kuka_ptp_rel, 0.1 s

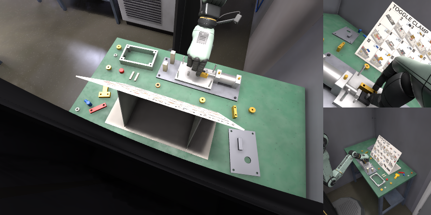R joints -25 -12 120 -17 -69 27, 487 142 874, 10 3 -99, 100 -3 10, 0, tips 22 44 148, 23 71 151, 8 54 75, -13 52 67. Torso joints 713. Base. Camera 918 136 1405, -37 -14 -92, -33 94 -1

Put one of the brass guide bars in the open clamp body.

GRIP(3.9)
SET_thumb({thumb_x -0.8, thumb_y -2.9, thumb_z 0.0})
SET_index({index_x -0.4, index_y 2.2, index_z -0.1})
SET_middle({middle_x 0.0, middle_y -0.5, middle_z 2.0})
SET_ring({ring_x 0.0, ring_y -0.5, ring_z 1.5})
